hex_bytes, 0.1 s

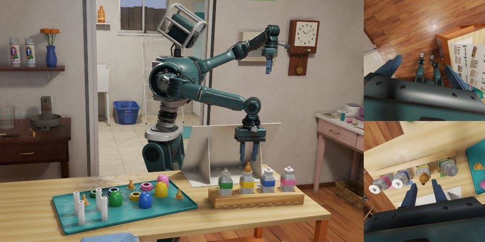R 277 501 1411, 0 100 0, -99 0 -17, 38. L 478 231 2067, 0 100 0, -29 0 -96, 110. Base. Camera 689, 1 25 97, 100 -3 0

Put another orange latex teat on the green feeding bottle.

8048EB7BA800800800A75800800800800800800000800800800
